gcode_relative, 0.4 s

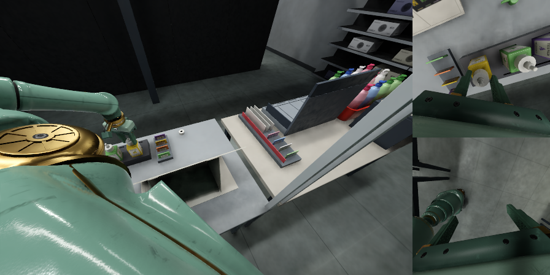R 200 -583 439, 0 0 -100, 0 -100 0, 110. L 198 594 134, -1 1 -100, -47 88 1, 42. Base. Head 39 49. Camera 106 50 634, 51 42 -75, 63 -77 0

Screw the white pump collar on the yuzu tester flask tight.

T2 G91 G1 X-0.5 Y-0.3 Z-0.1 A0.4 B0.0 C47.0 S42.3
